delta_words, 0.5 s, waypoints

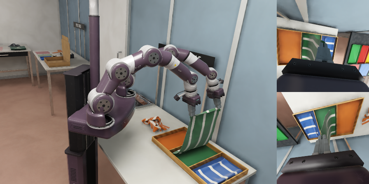R 335 528 1071, 21 97 8, -51 3 86, 2. L 532 529 1195, 37 93 -2, 47 -21 -86, 2. Base. Camera 885, 2 36 93, 100 -6 0

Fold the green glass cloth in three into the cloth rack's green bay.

R left 8 up 33 away 12 tipaway 0 close 2 L left 7 up 33 away 10 tipaway 0 close 2 B500500500
